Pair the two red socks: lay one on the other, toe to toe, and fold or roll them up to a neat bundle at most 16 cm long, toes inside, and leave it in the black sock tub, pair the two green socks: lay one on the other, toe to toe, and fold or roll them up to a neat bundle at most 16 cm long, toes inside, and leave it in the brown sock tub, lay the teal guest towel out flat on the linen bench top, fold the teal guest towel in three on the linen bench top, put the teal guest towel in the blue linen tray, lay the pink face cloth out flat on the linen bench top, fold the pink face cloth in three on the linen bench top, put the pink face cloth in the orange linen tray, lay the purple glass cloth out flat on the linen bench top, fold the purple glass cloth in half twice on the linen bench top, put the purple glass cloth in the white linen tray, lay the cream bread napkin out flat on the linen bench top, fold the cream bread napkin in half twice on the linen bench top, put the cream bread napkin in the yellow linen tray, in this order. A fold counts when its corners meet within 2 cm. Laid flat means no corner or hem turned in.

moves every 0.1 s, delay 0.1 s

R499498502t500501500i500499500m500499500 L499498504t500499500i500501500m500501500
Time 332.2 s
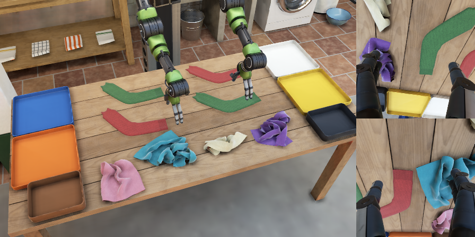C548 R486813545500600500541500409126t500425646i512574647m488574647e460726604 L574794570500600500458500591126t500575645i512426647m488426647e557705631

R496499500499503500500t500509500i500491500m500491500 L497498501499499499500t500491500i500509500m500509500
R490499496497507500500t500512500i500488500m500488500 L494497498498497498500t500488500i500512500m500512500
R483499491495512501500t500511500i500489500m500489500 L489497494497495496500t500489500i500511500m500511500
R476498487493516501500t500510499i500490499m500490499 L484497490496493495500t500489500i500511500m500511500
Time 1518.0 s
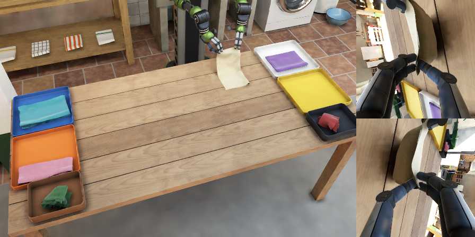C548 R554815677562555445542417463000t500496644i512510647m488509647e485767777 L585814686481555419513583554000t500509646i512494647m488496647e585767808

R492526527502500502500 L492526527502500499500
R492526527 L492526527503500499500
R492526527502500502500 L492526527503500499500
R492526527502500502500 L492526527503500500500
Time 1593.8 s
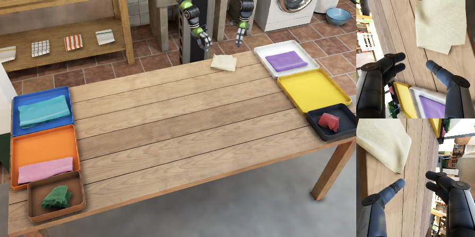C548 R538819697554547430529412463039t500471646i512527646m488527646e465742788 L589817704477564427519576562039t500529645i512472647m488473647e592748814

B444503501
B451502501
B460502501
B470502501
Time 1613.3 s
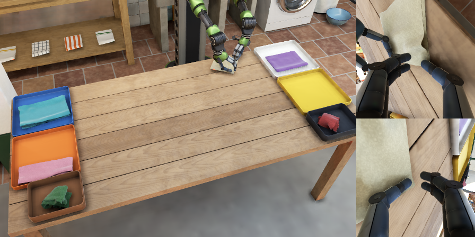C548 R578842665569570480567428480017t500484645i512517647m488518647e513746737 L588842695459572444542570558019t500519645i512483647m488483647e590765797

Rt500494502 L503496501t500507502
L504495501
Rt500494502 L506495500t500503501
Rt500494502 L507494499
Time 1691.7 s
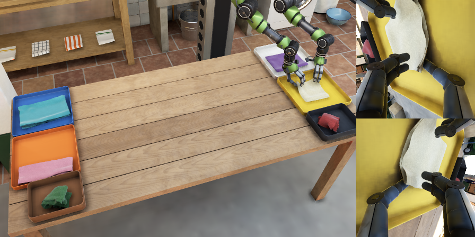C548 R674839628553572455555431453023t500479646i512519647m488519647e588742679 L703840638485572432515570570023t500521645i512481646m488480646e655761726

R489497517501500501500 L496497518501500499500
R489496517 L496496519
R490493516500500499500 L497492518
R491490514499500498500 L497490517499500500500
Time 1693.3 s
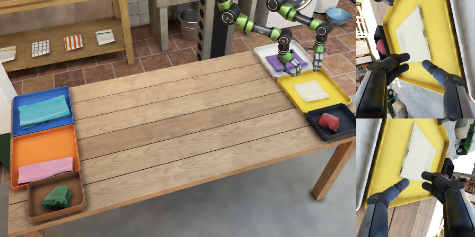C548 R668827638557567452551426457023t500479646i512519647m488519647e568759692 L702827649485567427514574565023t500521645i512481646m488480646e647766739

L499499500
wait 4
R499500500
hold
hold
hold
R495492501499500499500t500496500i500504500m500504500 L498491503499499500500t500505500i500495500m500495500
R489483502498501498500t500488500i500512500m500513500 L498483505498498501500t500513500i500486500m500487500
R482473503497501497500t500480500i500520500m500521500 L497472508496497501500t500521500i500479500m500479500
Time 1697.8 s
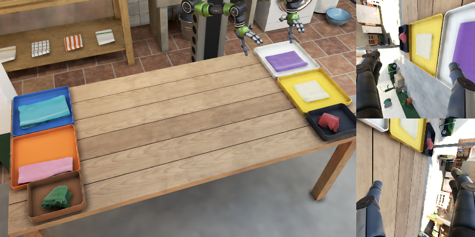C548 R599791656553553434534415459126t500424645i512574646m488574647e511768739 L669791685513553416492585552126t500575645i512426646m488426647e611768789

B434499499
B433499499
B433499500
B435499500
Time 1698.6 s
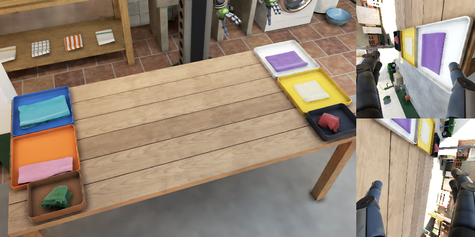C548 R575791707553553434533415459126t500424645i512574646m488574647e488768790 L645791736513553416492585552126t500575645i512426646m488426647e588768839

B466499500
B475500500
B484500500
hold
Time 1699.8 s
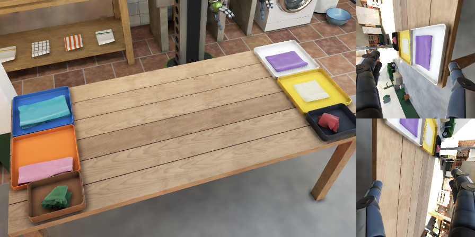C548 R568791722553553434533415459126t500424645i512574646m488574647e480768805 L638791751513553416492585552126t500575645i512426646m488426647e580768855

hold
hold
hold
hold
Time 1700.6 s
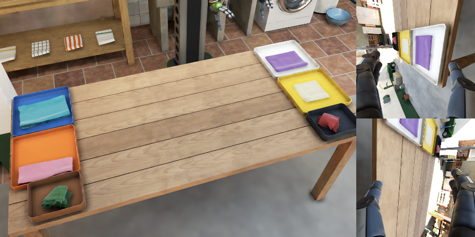C548 R568791722553553434533415459126t500424645i512574646m488574647e481768805 L638791751513553416492585552126t500575645i512426646m488426647e581768855

hold
hold
hold
hold
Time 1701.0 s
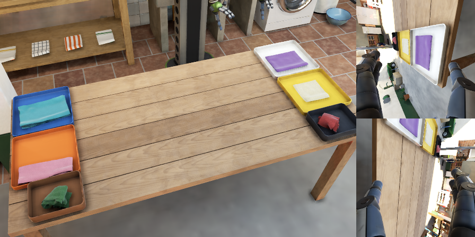C548 R568792722553553434533415459126t500424645i512574646m488574647e481768805 L638791751513553416492585552126t500575645i512426646m488426647e581768855

done
